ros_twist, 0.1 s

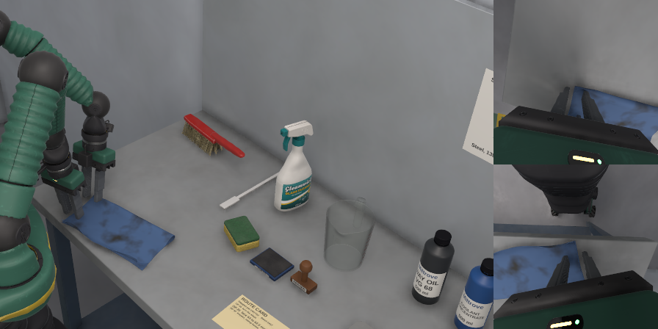R 354 54 897, 12 -3 -99, -25 97 -6, 31. L 430 76 898, -21 -10 -97, 25 -97 5, 30. Base. Camera -319 -1213 2130, 58 55 -61, 72 -70 5

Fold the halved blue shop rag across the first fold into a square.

right_twist: {linear: {x: -0.006, y: -0.011, z: -0.027}, angular: {x: 0.03, y: -0.08, z: 0.00}}
right_gripper: {position: 0.017}
left_twist: {linear: {x: -0.007, y: -0.009, z: -0.019}, angular: {x: -0.04, y: -0.04, z: 0.00}}
left_gripper: {position: 0.016}
cmd_vel: {linear: {x: 0.000, y: 0.000}, angular: {z: 0.00}}
